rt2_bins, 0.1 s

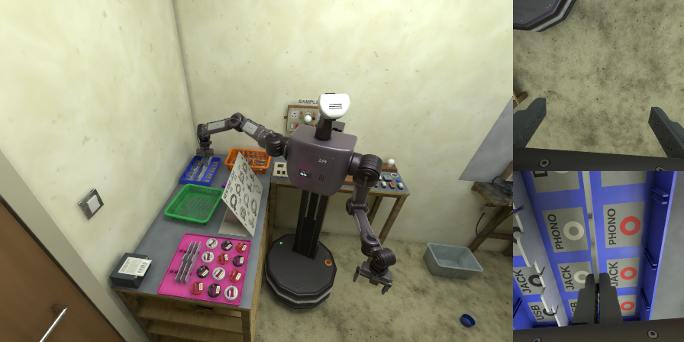R -4 -776 867, 24 9 -97, -33 94 0, 2. L 323 368 780, 0 0 -100, 0 100 0, 110. Base. Camera 1045 167 1818, -72 -37 -59, -46 89 0

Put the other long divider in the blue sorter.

0 128 128 128 128 128 128 255 128 128 128 128 128 128 0 128 128 128
